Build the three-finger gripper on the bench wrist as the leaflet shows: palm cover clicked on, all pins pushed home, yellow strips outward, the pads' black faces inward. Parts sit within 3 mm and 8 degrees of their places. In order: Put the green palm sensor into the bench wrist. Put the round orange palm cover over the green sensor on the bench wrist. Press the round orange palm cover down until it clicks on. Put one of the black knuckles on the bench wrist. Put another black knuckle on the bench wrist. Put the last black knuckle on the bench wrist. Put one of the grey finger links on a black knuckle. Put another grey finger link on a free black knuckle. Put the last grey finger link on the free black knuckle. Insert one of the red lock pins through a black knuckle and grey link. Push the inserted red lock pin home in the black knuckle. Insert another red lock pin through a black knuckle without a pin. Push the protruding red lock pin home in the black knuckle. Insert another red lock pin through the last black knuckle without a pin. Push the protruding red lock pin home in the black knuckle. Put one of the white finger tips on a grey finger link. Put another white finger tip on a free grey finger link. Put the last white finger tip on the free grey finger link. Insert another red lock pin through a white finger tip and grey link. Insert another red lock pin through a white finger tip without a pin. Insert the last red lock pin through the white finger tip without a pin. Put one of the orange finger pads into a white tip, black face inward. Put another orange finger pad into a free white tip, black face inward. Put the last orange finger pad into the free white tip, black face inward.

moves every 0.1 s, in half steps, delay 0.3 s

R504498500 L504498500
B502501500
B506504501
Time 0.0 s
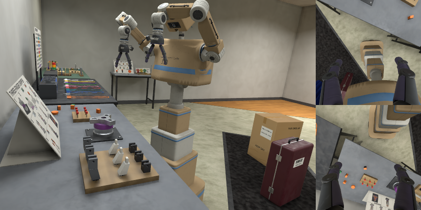C514 R443529618500600500575500434126t500426646i500574647e433446670 L498513564500600500425500566126t500575646i500426647e554441556

B513509502
B519513503
R502496495 B525517504
B530521504
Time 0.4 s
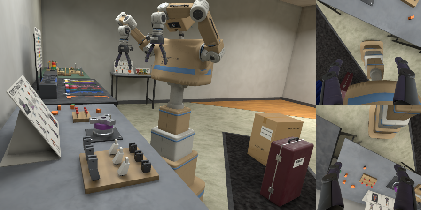C514 R443529616500600500575500434126t500426646i500574647e432446669 L498513562500600500425500566126t500575646i500426647e554441554

B535524505
B538526506
B541528506
B543529506
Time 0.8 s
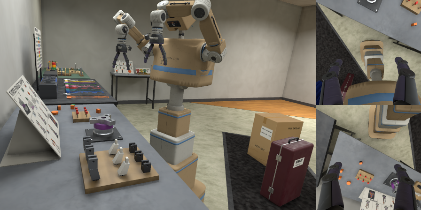C514 R442528600500600500576500435126t500426646i500574647e431446654 L498513547500600500424500565126t500575646i500426647e553441542

B543530506
B542529506
B542528506
B539526506
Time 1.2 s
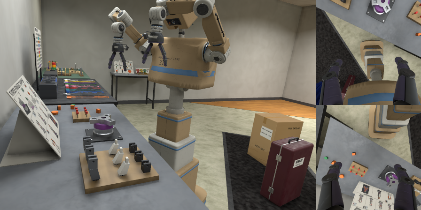C514 R440528576500600500577500437126t500426646i500574647e428446632 L497513524500600500423500563126t500575646i500426647e552441521

B536525506
B530521505
B527518504
B521515503
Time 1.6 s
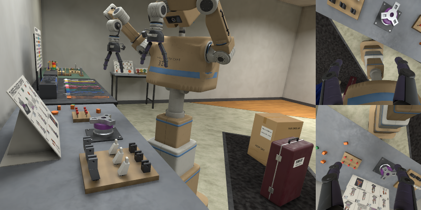C514 R438528553500600500578500438126t500426646i500574647e426446608 L496513502500600500421500562126t500575646i500426647e552441499

B514510502
B508506501
hold
hold
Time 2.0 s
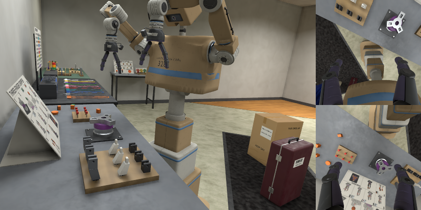C514 R438528539500600500579500439126t500426646i500574647e424446593 L497513489500600500421500561126t500575646i500426647e552441486

hold
hold
hold
hold
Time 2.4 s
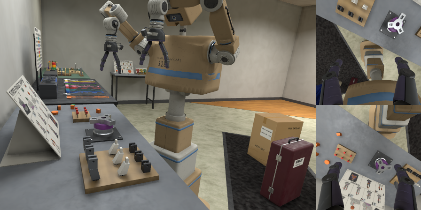C514 R438528538500600500579500439126t500426646i500574647e424446590 L497513488500600500421500561126t500575646i500426647e553441483

hold
hold
R489504504498504501500t500510500i500490500
R471514507496512500500t500512500i500488500
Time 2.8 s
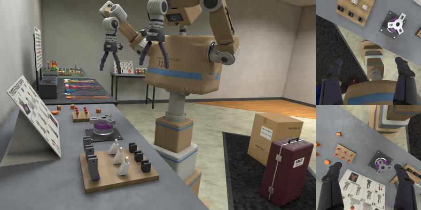C514 R438528538500600500579500439126t500426646i500574647e424446590 L497513488500600500421500561126t500575646i500426647e552441483

R445530513491522499500t500511500i500489500
R422546520487532499500t500508499i500490499
R409558532486538497500t500506500i500489500
R406564539488540496500t500505500i500489500e460562563
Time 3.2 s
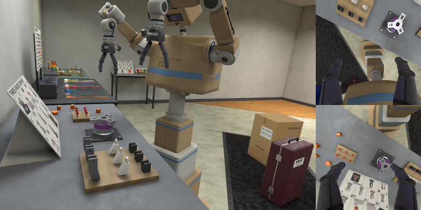C514 R433531539500600498575498434111t500436646i500563647e422448592 L497513488500600500421500561126t500575646i500426647e552441483

R409568547490538497500t500506500i500488500e467568563
R414570554491538499500t500507500i500489500e471578563
R419566562495536498500t500508500i500489500
R420564568497536497500t500508500i500488500e489568558
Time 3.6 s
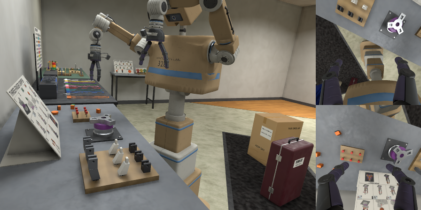C514 R413545546502599488554489416090t500444646i500551647e413460604 L496513488500600500421500561126t500575646i500426647e552441483

R422562574499532498500t500508500i500488500e495560547
R421562578504530499500t500508500i500495500e497554536
R427558581506528498500t500508500i500495500e499546530
R432556583506526500500t500511500i500496500e501538523
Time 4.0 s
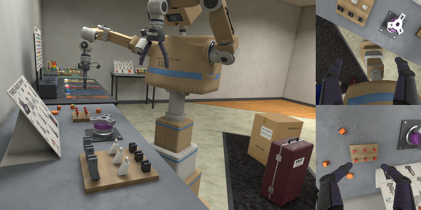C514 R395560559502599484529485406067t500454646i500537647e409476618 L497513488500600500421500561126t500575646i500426647e553441483

R433552591507522502500t500502500i500494499e501532514
R437546591509520501500t500512498i500480495e498528507
R441544594509518501500t500504499i500495499
R443542596509516501500t500513497i500487496
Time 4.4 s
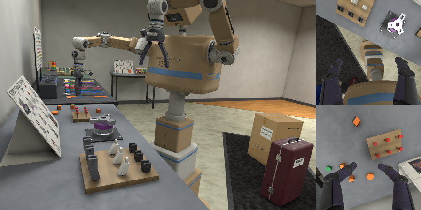C514 R379573577502599488510488401049t500465646i500531647e409487626 L497513488500600500421500561126t500575646i500426647e553441483

R446544597510514503500t500499501i500510502e491526482
R453546594510512503500e492538475
R463546579510508503500e490536465
R470544559508506503500e492538458
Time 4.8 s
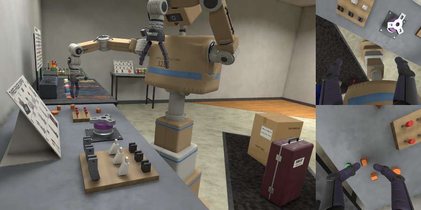C514 R366584598502600494497494400027t500474644i500518644e409492627 L497513488500600500421500561126t500575646i500426647e553441483

R483532533
R495522515503502503500
R500508504
hold
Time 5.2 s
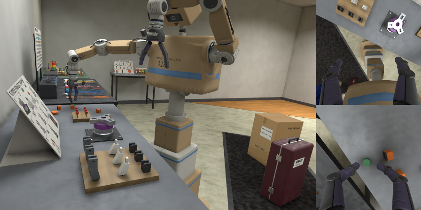C514 R358594614501600499491500400042t500470646i500529646e407499620 L496513488500600500421500561126t500575646i500426647e553441483

hold
hold
hold
hold
R508492499
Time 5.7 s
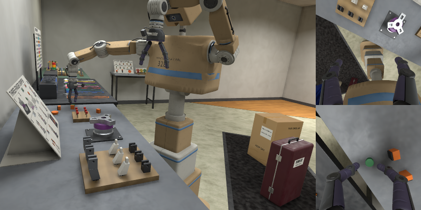C514 R357597615500600501490501400042t500470646i500529646e407502618 L497513488500600500421500561126t500575646i500426647e553441483

hold
R508494499
hold
hold
hold
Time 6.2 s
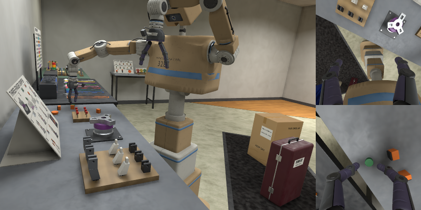C514 R357596615500600501490501400042t500470646i500529646e407501619 L497513488500600500421500561126t500575646i500426647e553441483

R504508499
R501520497
R503522497
R504516499
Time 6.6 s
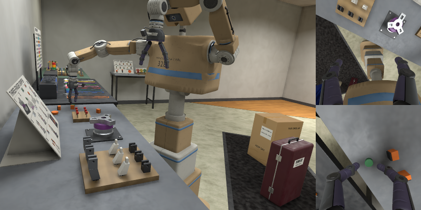C514 R357597615500600501490501400042t500470646i500529646e407501619 L497513488500600500421500561126t500575646i500426647e553441483

R505508502
hold
hold
hold
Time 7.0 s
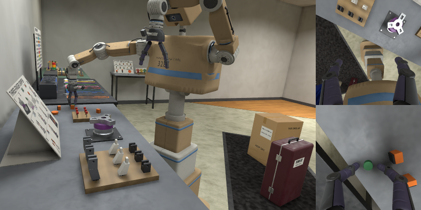C514 R357602614500600501490501401042t500470646i500529646e407505616 L496513488500600500421500561126t500575646i500426647e553441483

Rt500512500i500489500
R504494499
Rt500513500i500488500
Rt500504499i500495499
Rt500512495i500482493
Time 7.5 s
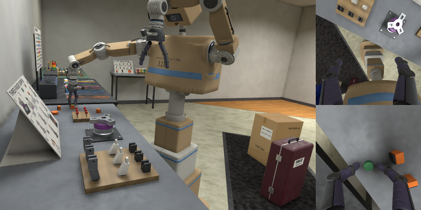C514 R357602615500600501490501400038t500473646i500527646e407505616 L497513488500600500421500561126t500575646i500426647e553441483

Rt500522489i500468483
R506488500t500526486i500463478
R506474500498500501500t500527486i500462478
R515456488497498499500t500527485i500461477
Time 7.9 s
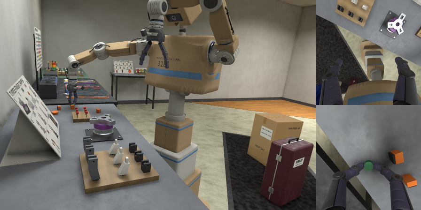C514 R357602614500600501490501400020t500482646i500519646e407505616 L497513488500600500421500561126t500575646i500426647e553441483

R528440463496492495500t500527486
R545436435494486496500
R560444414493480494500
R569456402493472494500
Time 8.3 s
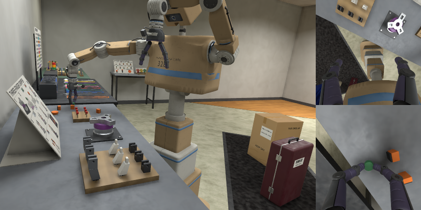C514 R357597613500600500491500400018t500484645i500518645e407502619 L496513488500600500421500561126t500575646i500426647e553441483

R573466396492466497500
R574472393493462498500
R574474393496458500500
R577476394496454500500
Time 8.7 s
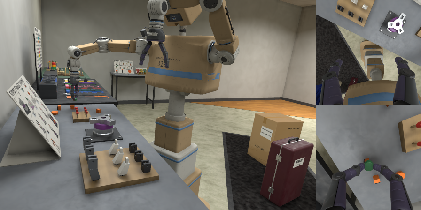C514 R368586595503600495506495400018t500484645i500518645e408495625 L497513488500600500421500561126t500575646i500426647e553441483

R578476392496450500500e490482437
R581476390498448501500
R584476391499448503500
R582480399500450504500e497476411
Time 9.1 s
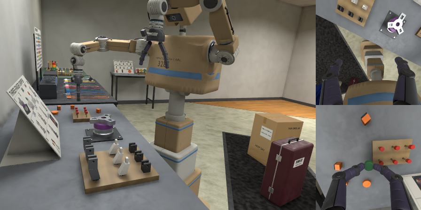C514 R383580572504600493536492407018t500484645i500518645e407493620 L497513488500600500421500561126t500575646i500426647e553441483

R582480399500450504500e507472398
R582482399501452504500e515478391
R582484399501454504500
R586486397501456502500e539480381
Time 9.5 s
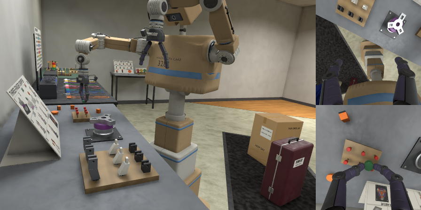C514 R400576549504600495569493428018t500484645i500518645e405488602 L497513488500600500421500561126t500575646i500426647e553441482

R586490397501460502500e554478380
R584490398501462504500
R584494398501466504500
R578500409501472504500
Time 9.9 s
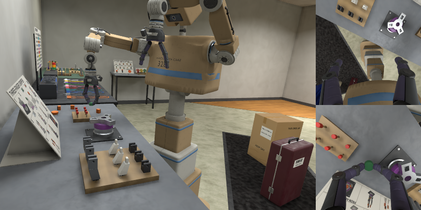C514 R417574526503600497590496457018t500484645i500518645e410484577 L497513488500600500421500561126t500575646i500426647e553441483

R569506423501476502500
R551510445499484503500
R529514469498490501500
R515512488
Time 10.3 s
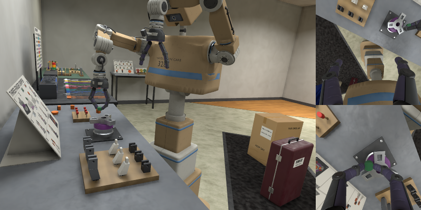C514 R434573504501600500598499481018t500484645i500518645e425483553 L497513488500600500421500561126t500575646i500426647e552441483

R506506498
R501500502498500501500
hold
hold
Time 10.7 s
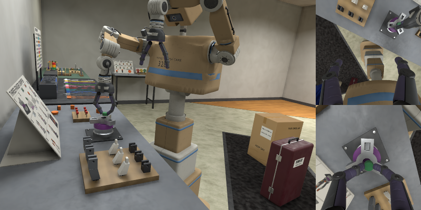C514 R442576496501600501599499490018t500484645i500518645e434485545 L497513488500600500421500561126t500575646i500426647e552441483

hold
hold
R500498504
hold
hold
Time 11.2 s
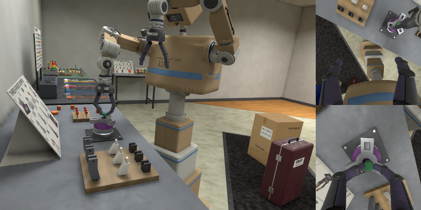C514 R441577496500600500599500490018t500484645i500518645e434486545 L497513488500600500421500561126t500575646i500426647e552441483

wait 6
R497502503501500502500
R494506502501500504500
R499506503
R501506502
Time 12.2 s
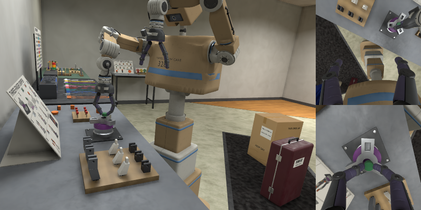C514 R441577496500600500599500490018t500484645i500518645e433486545 L497513488500600500421500561126t500575646i500426647e552441483

R501508504
R501508504
R501504504
hold
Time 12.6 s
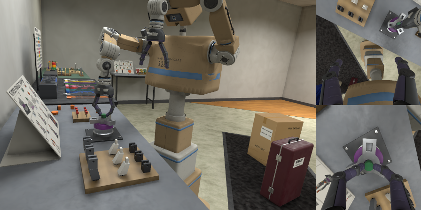C514 R440579496499600501599501490018t500484645i500518645e434487544 L497513488500600500421500561126t500575646i500426647e552441483

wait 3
Rt500514494i500478491
Rt500499500i500499500
Rt500498500i500502500
Rt500497500i500504500
Rt500490500i500510500
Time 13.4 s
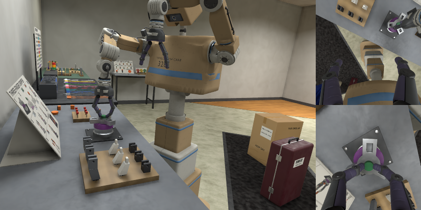C514 R440580496499600500599501490018t500483645i500518646e434488544 L497513488500600500421500561126t500575646i500426647e552441483

Rt500487501i500512501
Rt500487501i500513501
Rt500491500i500511501
R503496503t500494500i500509501
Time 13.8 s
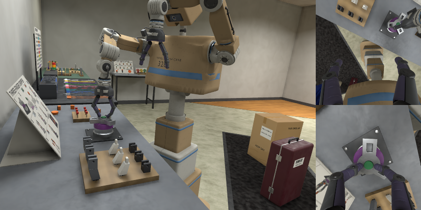C514 R440580496499600500599501490031t500476645i500523645e434488544 L497513488500600500421500561126t500575646i500426647e552441483

R503490503i500505501
R503484501t500508499i500489499
R501480502t500520496i500471493
R501482504t500503500i500497500
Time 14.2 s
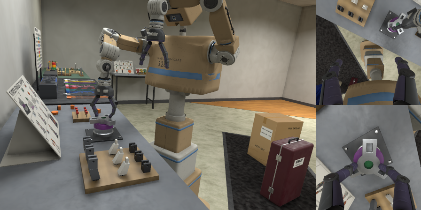C514 R440580496499600501599501490053t500465646i500534646e434488544 L497513488500600500421500561126t500575646i500426647e552441483

Rt500496502
hold
hold
hold
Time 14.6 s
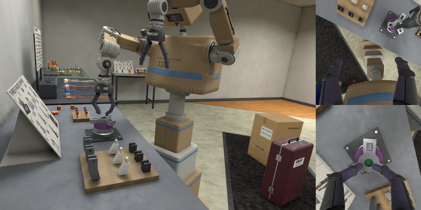C514 R440576496499600500599501490029t500475644i500520644e434486545 L497513488500600500421500561126t500575646i500426647e552441483

R490490508t500492500i500509501
R474484517501502502500
R449486535501504502500
R426494551501506502500e456488541
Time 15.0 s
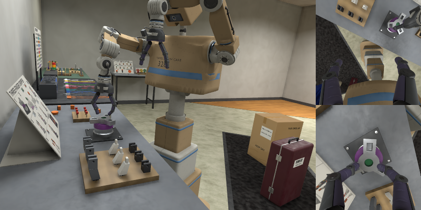C514 R440576496499600501599501490044t500469646i500530646e434486545 L497513488500600500421500561126t500575646i500426647e552441483

R410500561501510502500
R404502566501512504500
R405508570500514504500
R409510568500516504500
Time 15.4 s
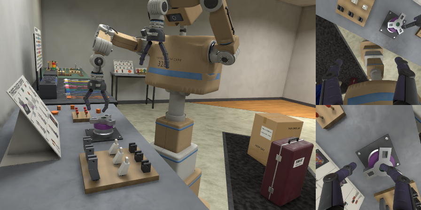C514 R427574504498600501599503486059t500462646i500537647e427483552 L497513488500600500421500561126t500575646i500426647e552441483

R409512570500518504500
R407514574498522507500
R408516573497528508500e471512557
R408518573495532509500e475510557
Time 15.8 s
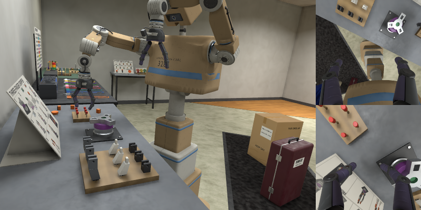C514 R406577519495600501597505475059t500462646i500537647e416483565 L497513488500600500421500561126t500575646i500426647e553441483

R409518570493534509500
R410518572490538508500
R410520572488544509500e480536557
R413524569487546510500
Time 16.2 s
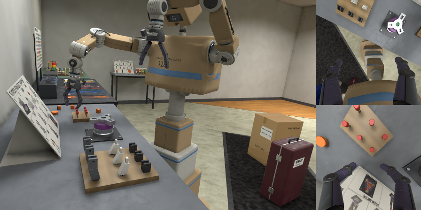C514 R385581535490600500589509455059t500462646i500537647e409486579 L497513488500600500421500561126t500575646i500426647e553441483

R418528569484548508500
R424528569484548508500
R436526560486542508500
R449524546487534505500
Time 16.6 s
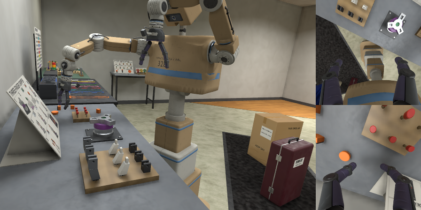C514 R365587551484599495568507428059t500462646i500537647e405492592 L496513488500600500421500561126t500575646i500426647e553441483

R468520528491524504500
R482514516495514504500
R496506506
R501500502499502503500
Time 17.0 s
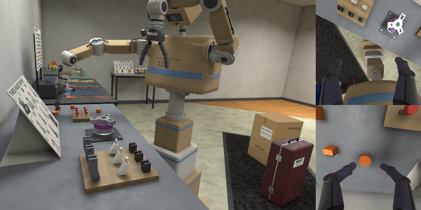C514 R351594563478597491544501410059t500462646i500537647e405499599 L497513488500600500421500561126t500575646i500426647e553441483

hold
hold
hold
hold
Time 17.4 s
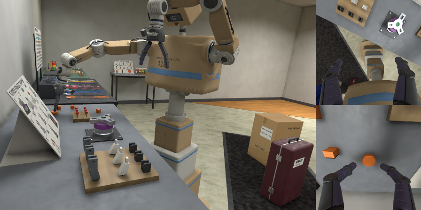C514 R349596564476597490540501408059t500462646i500537647e405501599 L497513488500600500421500561126t500575646i500426647e553441483

R506494500
R508494499
hold
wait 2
R504508499
